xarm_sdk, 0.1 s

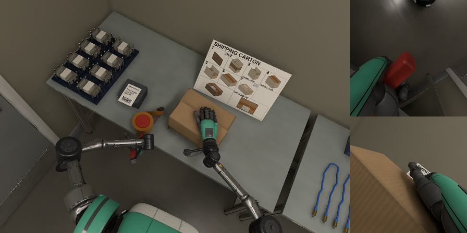R 643 46 981, 57 29 -77, 68 35 64, 0, tips 55 104 74, 19 110 122, 4 110 124, -13 108 121, -32 103 103. L 423 339 817, 6 88 -47, 4 47 88, 45, tips -13 27 109, 19 -30 84, 5 -36 68, -8 -30 66, -27 -61 112. Base. Camera 96 20 2122, 41 12 -91, 44 -90 8
right.set_servo_cartesian([643.0, 45.7, 980.6, 140.0, 0.2, 117.0])
right.set_gripper_position(0)
right.move_thumb(55.3, 103.9, 74.2)
right.move_index(19.5, 110.4, 122.2)
right.move_middle(3.8, 110.3, 123.6)
right.move_ring(-12.9, 108.2, 120.9)
right.move_little(-31.5, 103.0, 103.0)
left.set_servo_cartesian([422.8, 339.5, 817.1, 118.1, -0.3, 176.1])
left.set_gripper_position(397)
left.move_thumb(-13.0, 26.9, 108.6)
left.move_index(18.7, -30.3, 83.5)
left.move_middle(4.5, -35.7, 67.8)
left.move_ring(-8.2, -30.4, 65.7)
left.move_little(-27.4, -61.1, 111.7)
base.move(0.0, 0.0, 0.0)

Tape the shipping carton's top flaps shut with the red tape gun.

right.set_servo_cartesian([642.2, 46.2, 974.2, 140.9, 0.2, 117.2])
right.move_thumb(54.8, 102.9, 76.3)
right.move_index(19.5, 104.3, 124.9)
right.move_middle(4.0, 98.1, 125.9)
right.move_ring(-10.9, 102.7, 124.0)
right.move_little(-32.1, 103.6, 103.2)
left.set_servo_cartesian([423.2, 339.2, 817.7, 118.1, 0.0, 176.1])
left.move_thumb(-13.0, 26.6, 108.8)
left.move_index(18.7, -30.4, 83.5)
left.move_middle(4.4, -36.2, 67.0)
left.move_ring(-8.0, -32.0, 62.7)
left.move_little(-26.8, -60.1, 111.6)
base.move(-0.1, 0.0, 0.0)
